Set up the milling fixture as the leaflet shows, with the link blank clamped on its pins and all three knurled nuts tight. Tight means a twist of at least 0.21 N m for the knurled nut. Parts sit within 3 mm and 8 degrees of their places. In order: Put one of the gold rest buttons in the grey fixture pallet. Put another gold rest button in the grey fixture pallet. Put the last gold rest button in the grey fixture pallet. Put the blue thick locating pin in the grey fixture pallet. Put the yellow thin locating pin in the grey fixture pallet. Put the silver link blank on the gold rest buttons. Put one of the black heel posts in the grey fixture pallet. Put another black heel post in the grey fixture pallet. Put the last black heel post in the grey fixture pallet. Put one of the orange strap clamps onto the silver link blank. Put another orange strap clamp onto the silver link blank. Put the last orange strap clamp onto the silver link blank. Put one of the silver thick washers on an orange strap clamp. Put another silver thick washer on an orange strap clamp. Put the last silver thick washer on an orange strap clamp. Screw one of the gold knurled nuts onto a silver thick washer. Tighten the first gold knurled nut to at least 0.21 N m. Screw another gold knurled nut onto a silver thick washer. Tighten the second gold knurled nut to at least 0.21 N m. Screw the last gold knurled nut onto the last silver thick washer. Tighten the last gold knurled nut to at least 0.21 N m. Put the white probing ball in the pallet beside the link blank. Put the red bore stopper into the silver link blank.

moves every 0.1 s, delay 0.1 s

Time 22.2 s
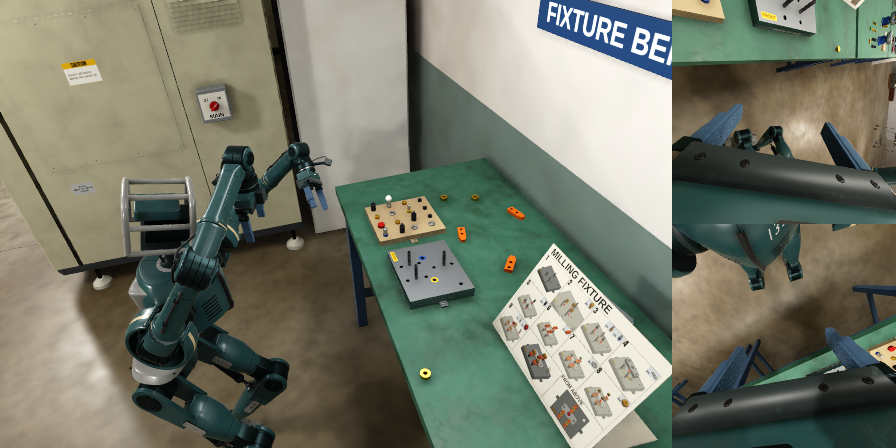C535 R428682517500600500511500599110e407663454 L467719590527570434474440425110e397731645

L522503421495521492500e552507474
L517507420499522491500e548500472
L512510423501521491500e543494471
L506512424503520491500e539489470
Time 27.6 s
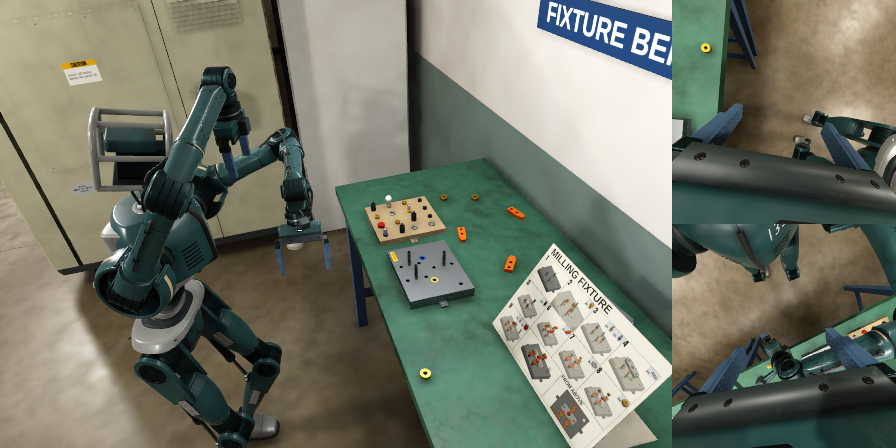C535 R428632517500600500510500599110e407613454 L462701489503591458400500493110e447653586

B530496525
B539495532
B547495539
B554494545
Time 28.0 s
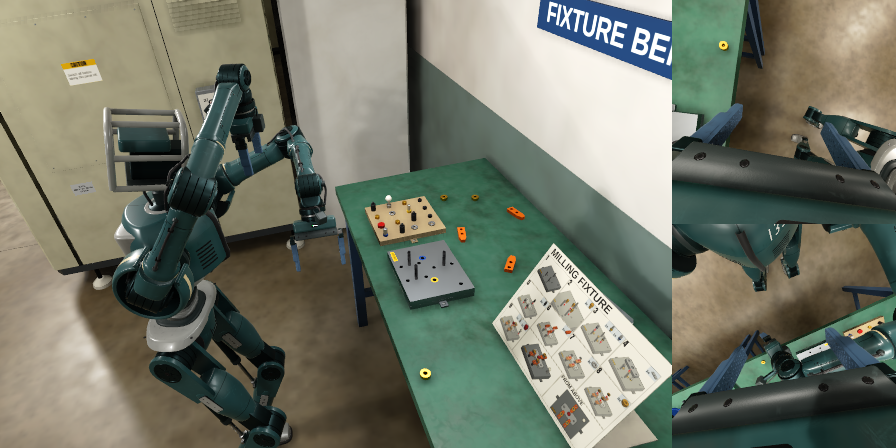C535 R438632519500600500504500600110e422613455 L475701493506591458401500486110e453653589

B560494551
B565493554
B569493558
B571493559
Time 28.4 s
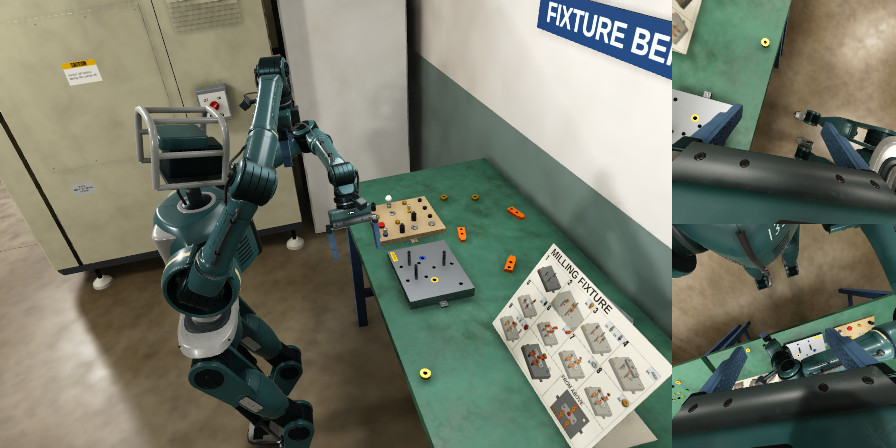C535 R461632526500600500490500599110e454613461 L501701506512591459404500472110e466653598

B571494559
R500500501 L500500501 B571494559
B569494558
B566493556
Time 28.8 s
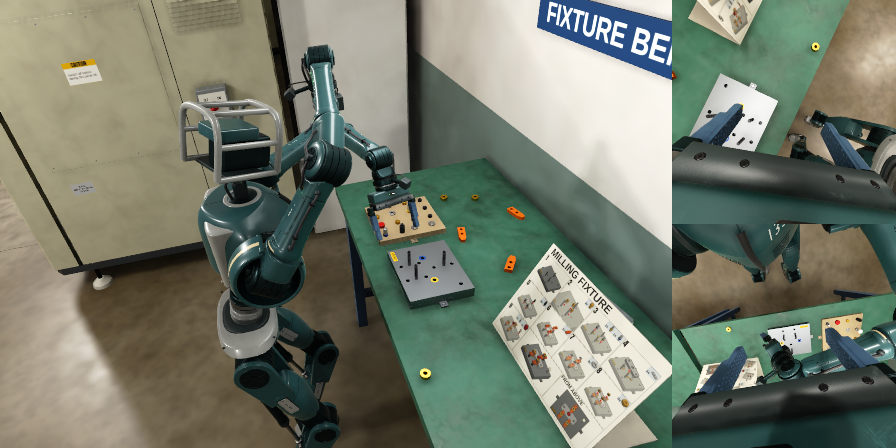C535 R488632540499600500473500596110e492613474 L530701526519591462410500456110e480653611

B562494552
B557494548
B550495542
B542495535
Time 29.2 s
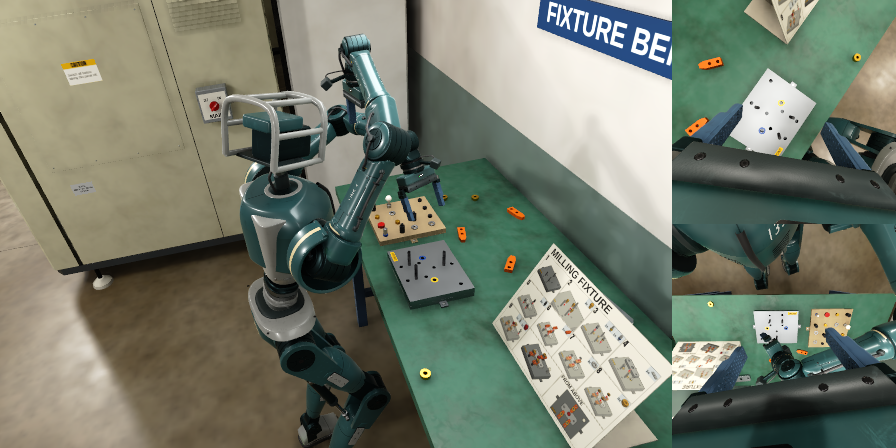C535 R509633555499600500458500591110e523613490 L553701548524591465418500443110e489653624

B533496528
B524497521
B515498513
B506499505
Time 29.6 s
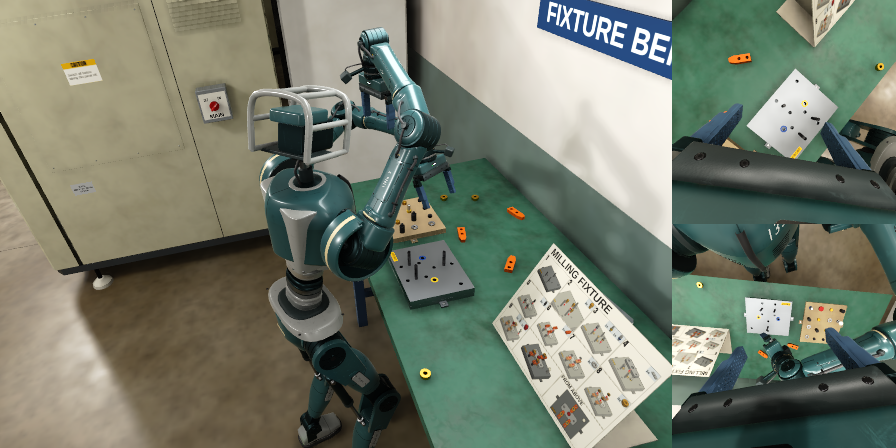C535 R519633565499600500450500587110e539613502 L564701562527591467423500436110e494653632

hold
hold
hold
hold
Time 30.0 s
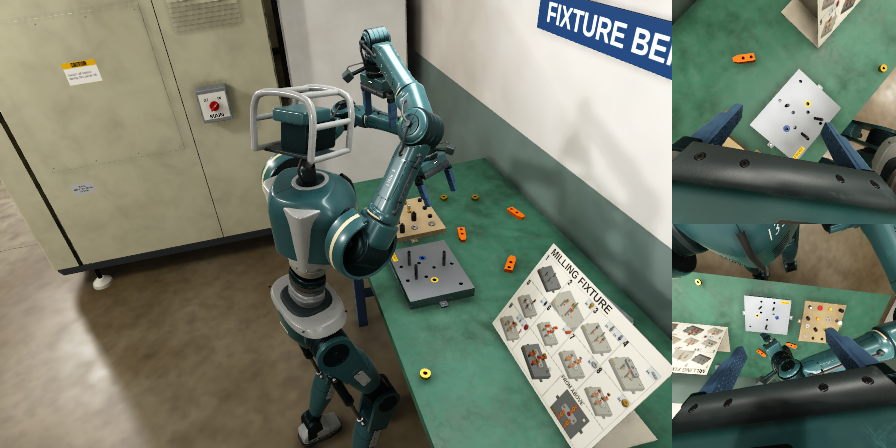C535 R520632566500600500450500586110e540613503 L564701563527591468424500435110e494653633

hold
hold
L499501501500500500460
L493506508501500501460
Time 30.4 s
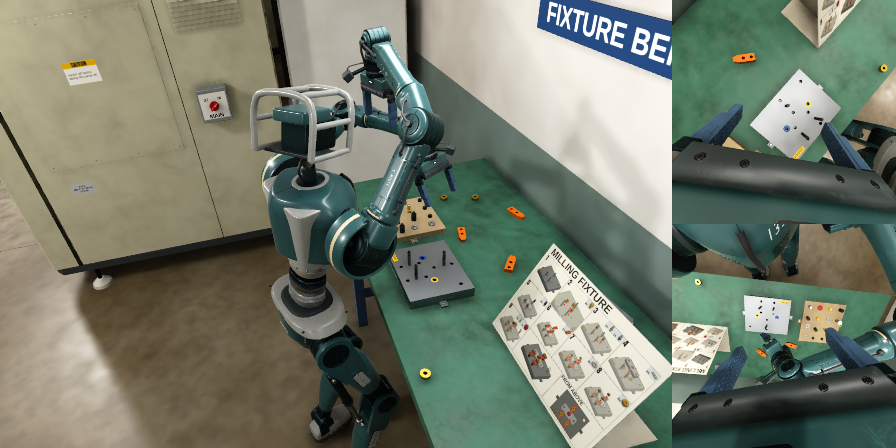C535 R520632566500600500450500586110e540613503 L565701563527591468424500435110e495653633

L486513517502500502460
L479520527504500503460
L475525534505500504460
L473528538505500505460e475508519
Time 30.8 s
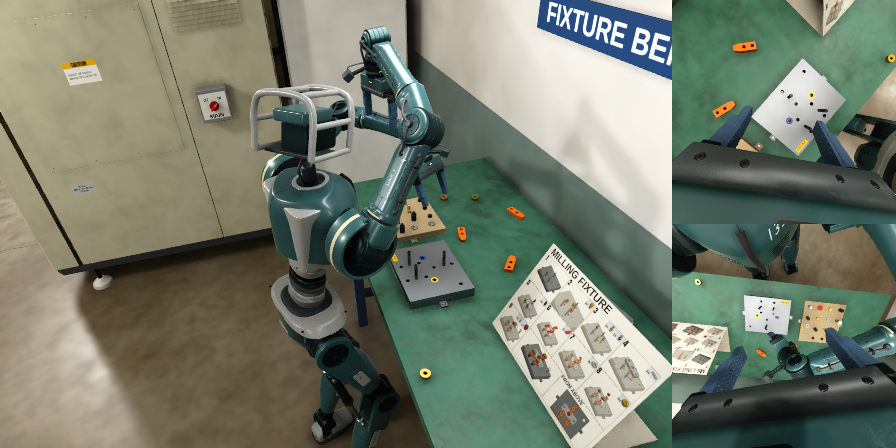C535 R520632566499600500450500586110e540613503 L560706570525592470424500435081e490655637

L473529540505499505460e473507518
L472529540506499505500
L471529540506500505500
L472529538505500505500
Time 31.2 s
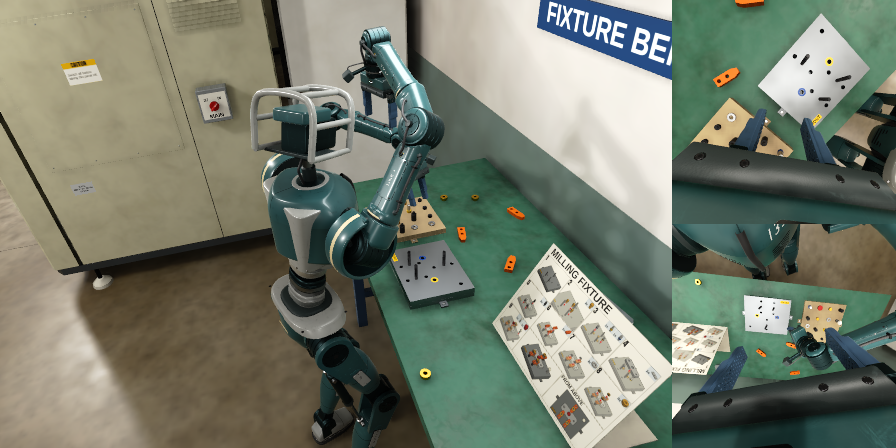C535 R520632566499600500450500586110e540613503 L549717586520596478424500435045e479659645

L472530538505500505500e473509512
L473530538506500505500
L473529540506500505500
L472529540506500506500
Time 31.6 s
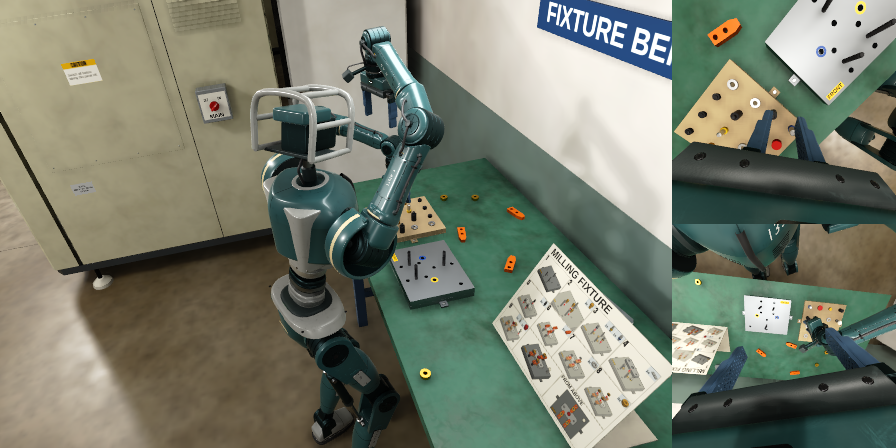C535 R520632566499600500450500586110e540613503 L537730603513598485424500435032e468663651

L471530540506499506500
L472530538506499505500
L472530538506500505500e477510504
L474527536505500504500e481507502
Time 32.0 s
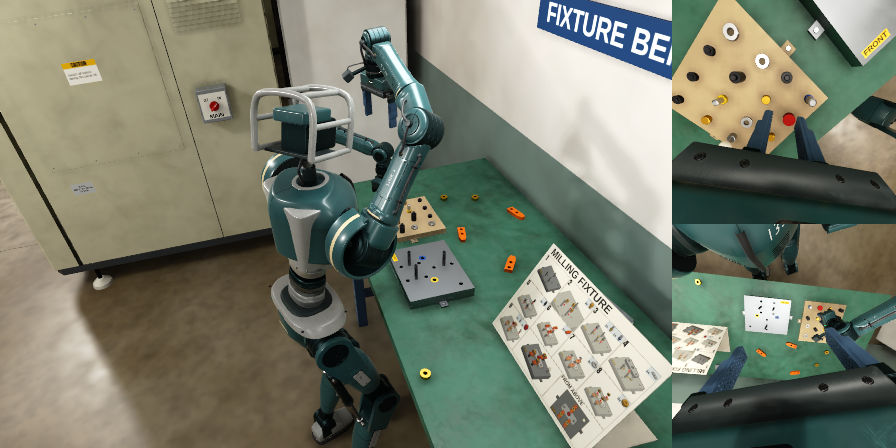C535 R520632566499600500450500586110e540613503 L526742619506600493425500434032e457669655

L477525533504500504500
L483521524503500503500
L489518515
L495509507
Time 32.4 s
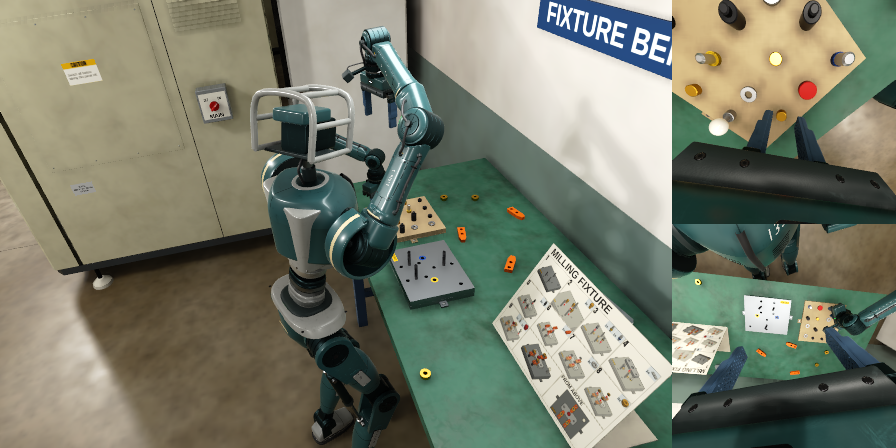C535 R520632566500600500450500586110e540613503 L516753633500600499424500435032e449672656

hold
L500500500
hold
L501501500
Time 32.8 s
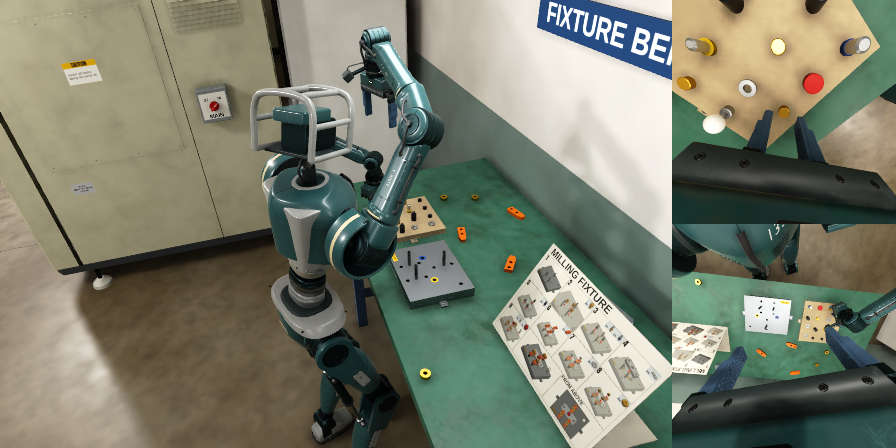C535 R520632566499600500450500586110e540613503 L515756635500600500424500435032e448673656

L500508500
L500514499
L500515499
L500512500
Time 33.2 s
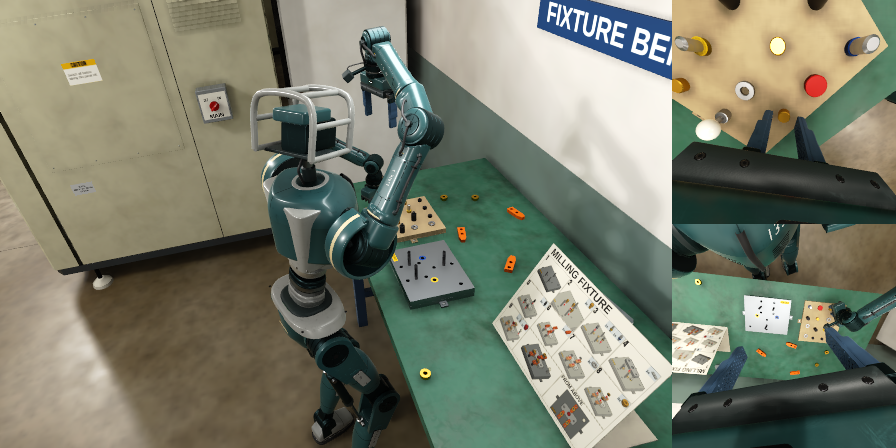C535 R520632566499600500450500586110e540613503 L515759634500600500424500435032e449674656

L500509500
L500508500
L500505500
hold
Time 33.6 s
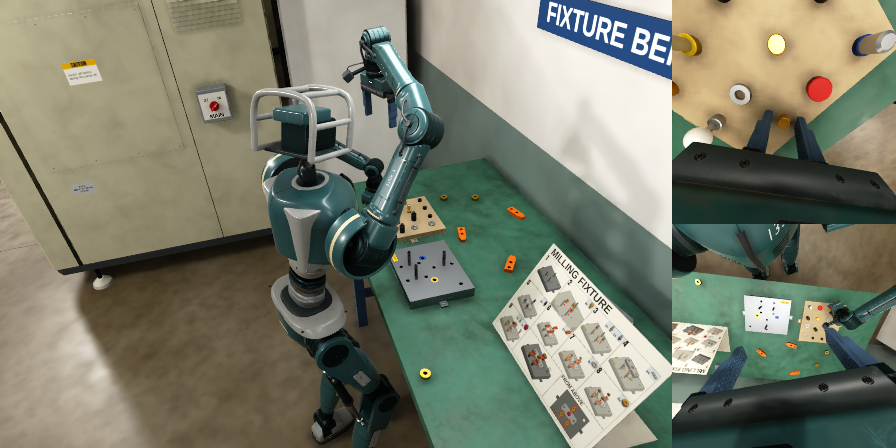C535 R520632566500600500450500586110e540613503 L515763635500600500424500435032e450676656

hold
L500500499500500500468
hold
hold
hold
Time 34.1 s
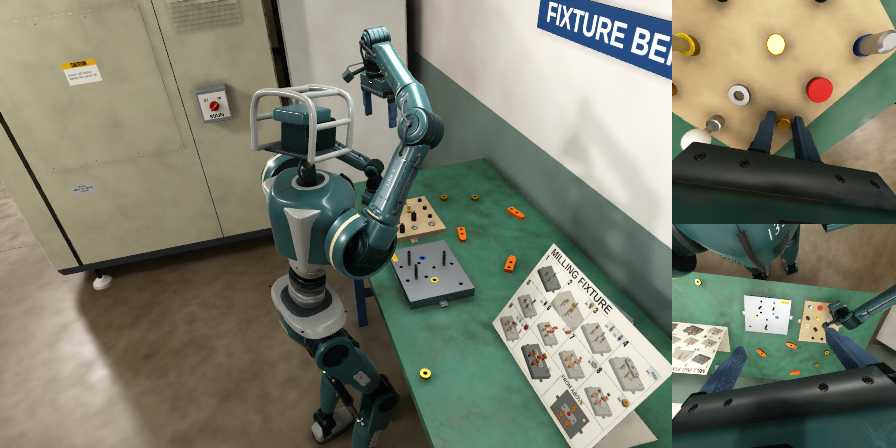C535 R520632566499600500450500586110e540613503 L515763634500600500424500435021e451676656

hold
hold
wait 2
L500487501
L501474499e494487500
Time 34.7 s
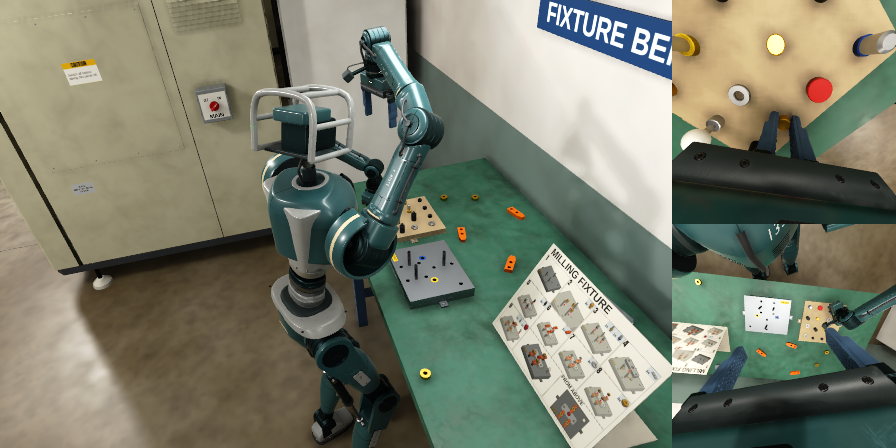C535 R520632566499600500450500586110e540613503 L515763634500600500424500435017e451676656

L503463493500498500500
L506463483500496500500
L512475469500496500500
L518488456500496500500
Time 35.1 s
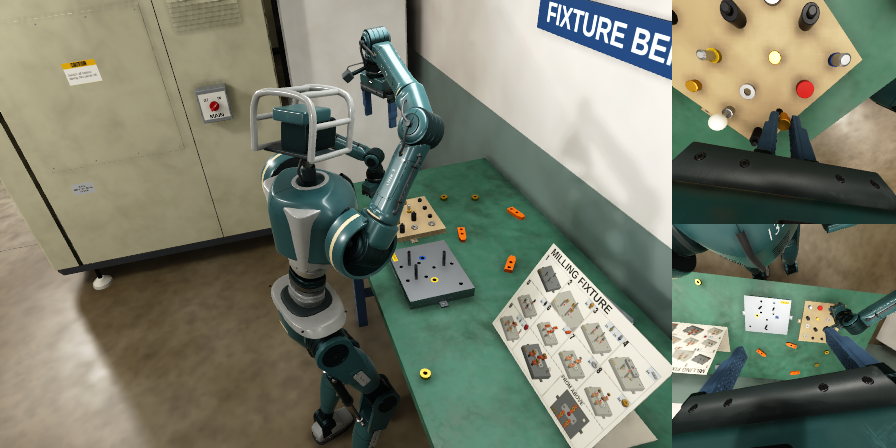C535 R520632566500600500450500586110e540613503 L517749630501600500427500432017e449671656

L520497450500495501500e543494494
L521499449500495500500e547494490
L521499450500495500500
L521500450500496500500
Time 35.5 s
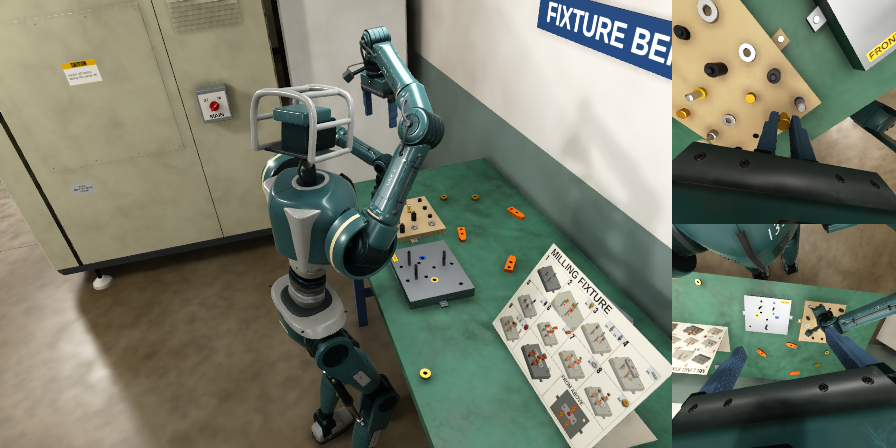C535 R520633566499600500450500586110e540613503 L525747609500600501431500427017e466668653

L522500451499496500500
L524500451499495499500
L523500450500495499500e546499472
L522501450500496500500
